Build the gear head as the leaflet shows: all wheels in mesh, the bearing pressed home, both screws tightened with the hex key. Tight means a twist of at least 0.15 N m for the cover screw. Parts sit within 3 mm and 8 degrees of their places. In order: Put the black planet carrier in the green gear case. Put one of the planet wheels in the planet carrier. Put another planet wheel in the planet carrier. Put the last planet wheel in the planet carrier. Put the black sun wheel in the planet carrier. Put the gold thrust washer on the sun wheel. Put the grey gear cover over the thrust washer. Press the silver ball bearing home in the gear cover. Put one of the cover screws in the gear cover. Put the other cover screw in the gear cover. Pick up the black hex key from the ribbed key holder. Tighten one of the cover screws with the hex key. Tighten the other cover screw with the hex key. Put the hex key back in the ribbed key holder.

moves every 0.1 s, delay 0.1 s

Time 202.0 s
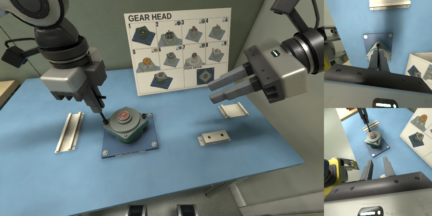C548 R527548305424564511515501599030e626512254 L461563305500600500509500600006e395497278

L499504499
hold
hold
L498504499
L496503499
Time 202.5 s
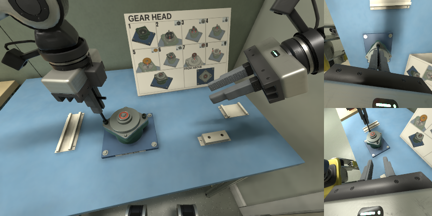C548 R527548305424564511515501599030e626512254 L461563305501600500509500600006e394497278

hold
hold
L499503500
L500504500
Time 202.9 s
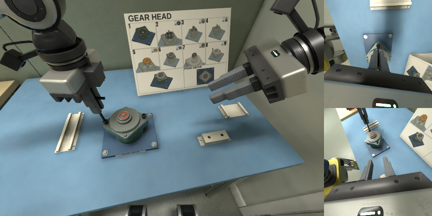C548 R527548305424564511515501599030e626512254 L461564305501600500509500600006e394498278

hold
hold
hold
L500500500500523501500
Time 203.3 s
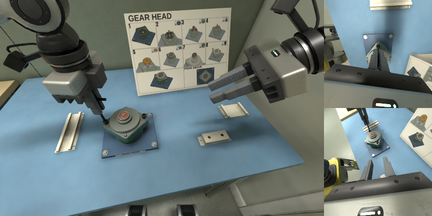C548 R527548305424564511515501599030e626512254 L461565305500600500514500599006e394498278

L500500500500546501500
L499500499500553500500e497507502
L499500499500553499500e497506501
L499501499500553500500e498507502
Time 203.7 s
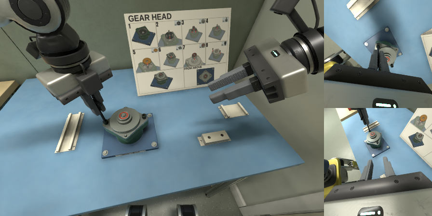C548 R527549305424564511515501599030e626512254 L461565305500600500575499566006e393501279

L500501499500553501500e499508503
L500500500500553501500e499508503
L499500500499553500500e499507503
L499500500499553500500e498507502
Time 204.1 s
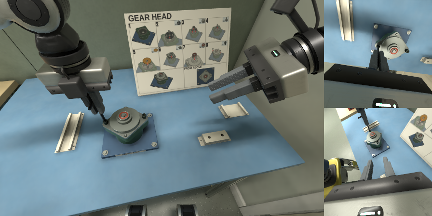C548 R527548305424564511515501599030e626513254 L460565304500600500598500481006e393505280

L500500499500553500500e499507502
L499500499500553500500e499507502
L499500499500553500500e499507502
L500500500500553500500e500506502
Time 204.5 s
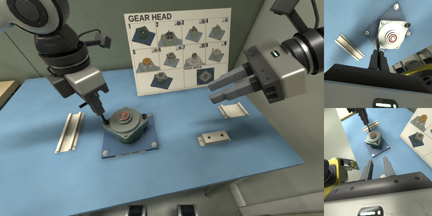C548 R527549305424564511515501599030e626512254 L460565305501600501562500421006e392508281

L500500500500554501500e501506503
L500500500500554501500e501506503
L500500501500553500500e500506502
L500500501499553500500e500506503
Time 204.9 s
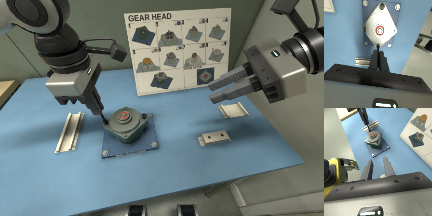C548 R527548305424564511515501599030e626512254 L460565305500600501484501401006e392510282

L501500500500553500500e501505503
L501500500500553500500e500505502
L501501500500553500500e500506502
L501501500500553500500e500506502
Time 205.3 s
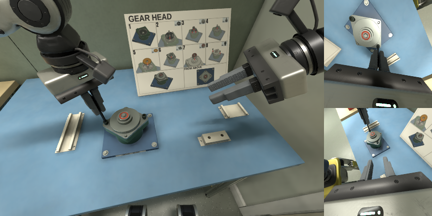C548 R527548305424564511515501599030e626513254 L460565306500600500412500452006e392513283

L501501499500553500500e500506501
L501501499500553499500e500506501
L501501500499554499500e500506502
L501501500499554500500e500506502
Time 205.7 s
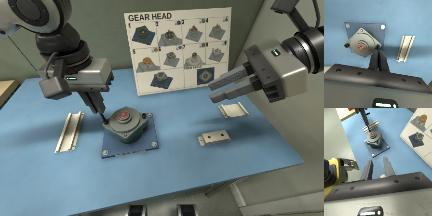C548 R527548305424564511515501599030e626512254 L461565306500600500405500532006e392515284

L501501500500549500500e501506502
L501501500500530499500
L501501500500511499500
hold
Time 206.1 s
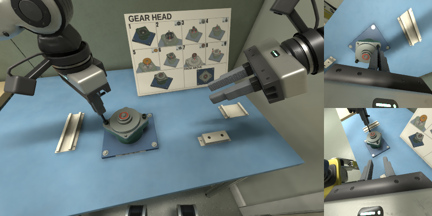C548 R527548305424564511515501599030e626512254 L461565306500600500424500565006e392517285

hold
L501496500500497499500
L500493499500492499500
L500494499500474499500
